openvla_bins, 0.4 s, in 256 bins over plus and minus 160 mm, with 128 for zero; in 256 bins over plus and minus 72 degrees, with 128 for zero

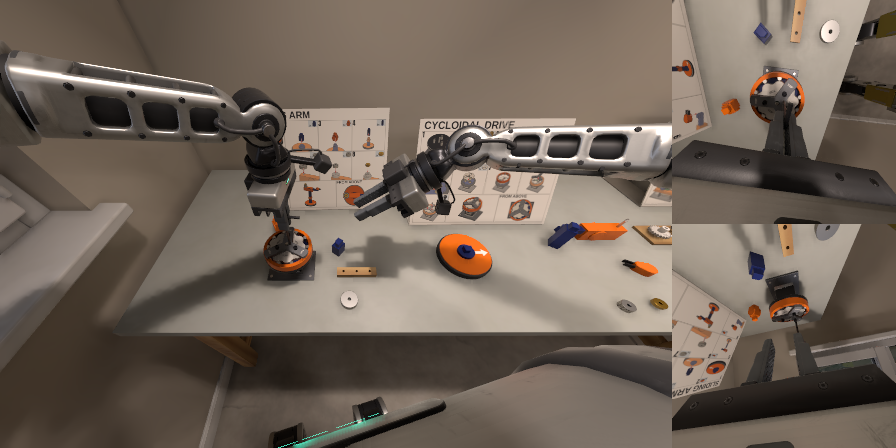R 52 -33 460, -77 41 49, -1 75 -66, 28. L -105 -4 457, 0 66 75, -11 74 -66, 5. Base. Head -14 49. Camera 530, 0 -66 -75

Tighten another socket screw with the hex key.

128 128 128 128 128 128 64 123 126 126 128 74 68 1 128 128 128 128 128
